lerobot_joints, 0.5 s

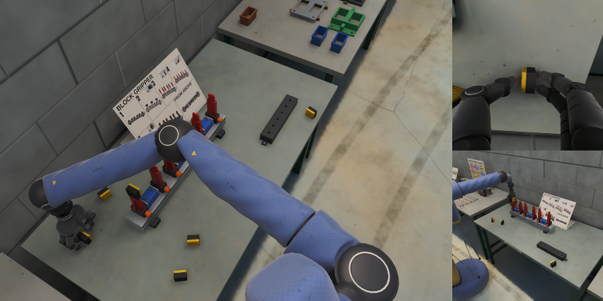R joints 93 -1 -116 65 -68 14 52, 870 135 44, -1 -1 -100, -28 96 -1, 40, tips 0 -32 176, 15 31 178, -15 30 178. Torso joints 730. Base. Camera 107 147 1379, 41 -40 -82, -70 -71 0
{"j1.pos": 93.4, "j2.pos": -1.2, "j3.pos": -115.7, "j4.pos": 65.0, "j5.pos": -68.4, "j6.pos": 13.6, "j7.pos": 51.7, "grip.pos": 26, "thumb_x.pos": 0.0, "thumb_y.pos": -32.2, "thumb_z.pos": 176.5, "index_x.pos": 15.2, "index_y.pos": 31.1, "index_z.pos": 178.1, "middle_x.pos": -15.2, "middle_y.pos": 29.8, "middle_z.pos": 178.3, "t1.pos": 729.8, "forward.pos": 0.0, "left.pos": 0.0, "turn_left.pos": 0.0}

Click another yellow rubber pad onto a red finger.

{"j1.pos": 92.8, "j2.pos": -0.8, "j3.pos": -115.6, "j4.pos": 65.3, "j5.pos": -67.7, "j6.pos": 12.8, "j7.pos": 51.8, "grip.pos": 15, "thumb_x.pos": 0.0, "thumb_y.pos": -22.5, "thumb_z.pos": 176.4, "index_x.pos": 15.2, "index_y.pos": 21.7, "index_z.pos": 178.0, "middle_x.pos": -15.2, "middle_y.pos": 20.1, "middle_z.pos": 178.3, "t1.pos": 729.8, "forward.pos": 0.0, "left.pos": 0.0, "turn_left.pos": 0.0}
